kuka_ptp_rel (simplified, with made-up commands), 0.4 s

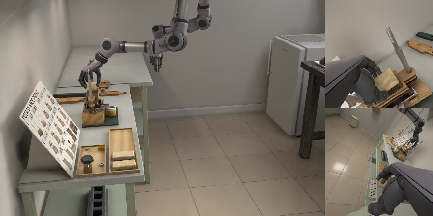R joints -5 16 87 53 -84 -97, 319 -275 92, 0 0 -100, -1 100 0, 66, tips 15 6 124, 24 87 126, 5 87 126, -11 40 66, -27 37 59. L joints 0 12 88 -4 -55 27, 483 387 181, 0 -1 -100, -92 -38 0, 43, tips 15 -18 124, 23 -75 125, 5 -75 125, -12 -43 55, -28 -40 51. Torso joints 710. Base. Camera -318 1985 757, 24 -89 -37, -97 -26 -2

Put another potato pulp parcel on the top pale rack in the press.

R: GRIP(66.4)
L: PTP_REL {A1 0.35, A2 -0.27, A3 -2.68, A4 -0.34, A5 2.33, A6 0.13}
L: GRIP(27.6)
